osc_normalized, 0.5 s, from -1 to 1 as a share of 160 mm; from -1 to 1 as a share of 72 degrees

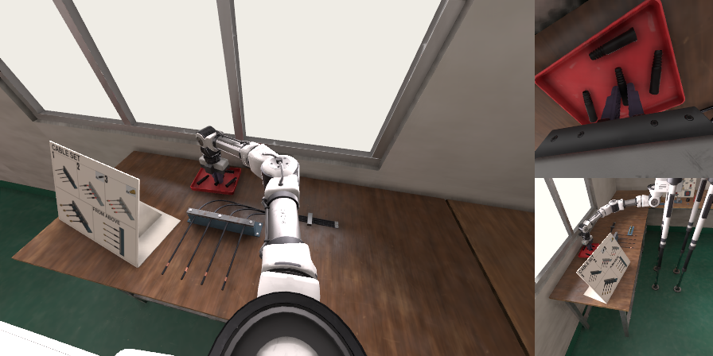R 787 364 779, 0 0 -100, -18 -98 0, 14. Base. Camera 249 18 1404, 68 16 -71, 23 -97 0

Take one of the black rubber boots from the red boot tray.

[-0.087, -0.072, 0.445, -0.001, 0.005, 0.006, 0.86, 0.000, 0.000, 0.000]
